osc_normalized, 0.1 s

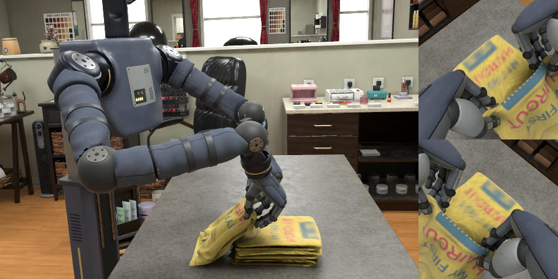R 515 -167 121, -46 3 -89, 76 53 -38, 5, tips 16 29 125, 23 48 125, 4 49 127, -13 47 121, -28 48 109. L 479 -55 123, -35 -30 -89, -93 -2 37, 4, tips 16 -29 125, 24 -49 125, 2 -49 126, -13 -47 122, -28 -49 109. Base. Camera 834 -1110 543, -40 89 -23, 91 41 -4

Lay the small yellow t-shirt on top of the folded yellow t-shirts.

[0.034, 0.006, -0.004, 0.000, 0.000, 0.000, 1.00, 0.000, 0.000, 0.000, 0.000, 0.000, 0.000, 0.000, 0.000, 0.000, 0.000, 0.000, 0.000, 0.000, 0.000, 0.000, 0.041, 0.007, -0.006, 0.008, 0.015, -0.001, 1.00, 0.000, 0.000, 0.000, 0.000, 0.000, 0.000, 0.000, 0.000, 0.000, 0.000, 0.000, 0.000, 0.000, 0.000, 0.000, 0.000, 0.000, 0.000]
